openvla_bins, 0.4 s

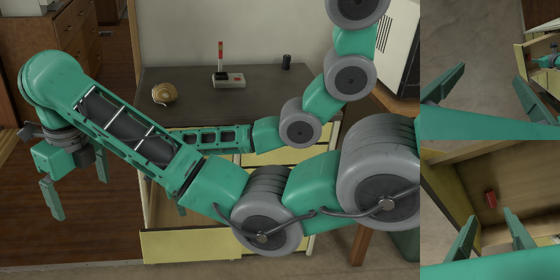R -86 212 1180, 18 82 55, -8 -54 84, 54. L -243 102 711, -2 79 61, 52 -52 68, 104. Base. Camera 953, 0 -84 -55

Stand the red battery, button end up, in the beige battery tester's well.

128 133 132 128 128 128 133 128 134 132 128 128 128 255 128 128 128
